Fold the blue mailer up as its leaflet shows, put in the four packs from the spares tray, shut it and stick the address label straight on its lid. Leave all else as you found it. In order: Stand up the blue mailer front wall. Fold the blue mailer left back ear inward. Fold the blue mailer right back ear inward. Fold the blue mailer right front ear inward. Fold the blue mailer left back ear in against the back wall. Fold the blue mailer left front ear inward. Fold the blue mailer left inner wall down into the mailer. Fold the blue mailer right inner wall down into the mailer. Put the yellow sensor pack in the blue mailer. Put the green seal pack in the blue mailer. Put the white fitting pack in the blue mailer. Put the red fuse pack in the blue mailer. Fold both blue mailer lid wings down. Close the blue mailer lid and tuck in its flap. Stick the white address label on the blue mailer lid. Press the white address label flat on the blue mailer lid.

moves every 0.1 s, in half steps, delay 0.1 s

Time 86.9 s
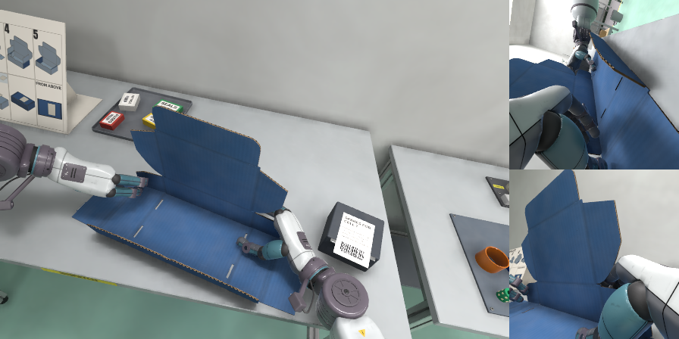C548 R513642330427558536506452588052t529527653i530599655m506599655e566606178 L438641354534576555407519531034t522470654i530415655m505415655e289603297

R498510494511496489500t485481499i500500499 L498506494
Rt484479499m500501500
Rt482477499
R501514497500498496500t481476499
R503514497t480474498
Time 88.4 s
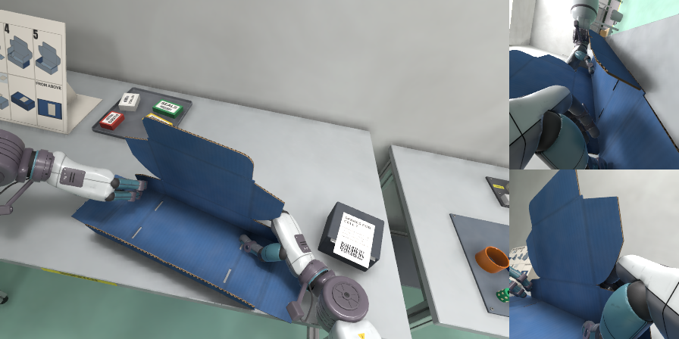C548 R513643329430560538500446584031t524538651i530588654m506589653e565608177 L438642353534575556407519531034t522470654i530415655m505415655e289603297

R498496501500508504500t499515496i500485497m500493499
R498492501498514507500t501524491i500479494m500490497
R499488503498516507500t502525491i499481495m500488497
R498486501499516509500i499483495m500490498
R499486503499516509500t500516494i500483495
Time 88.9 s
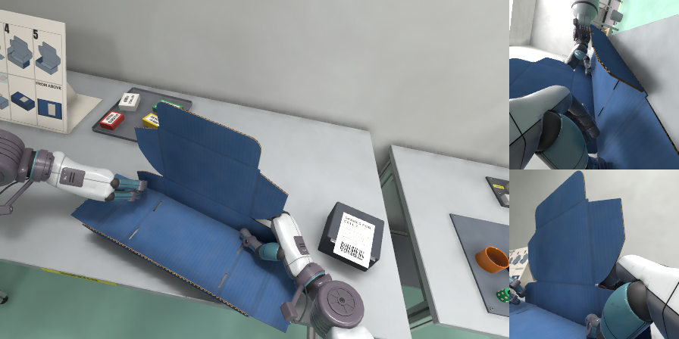C548 R513642329431557543510448585007t524550648i530576652m506578651e565608174 L438642353534575556407519531033t521469654i530415655m505415655e289603297

R499488503498516507500t501517493i500480493m501495499
R500488504498516507500t502518493i500479493m501495500 Lt500500499
R499490503500512506500t502519493
Rt503520492i500479492m500496500
Rt503521491i500477491m500496499
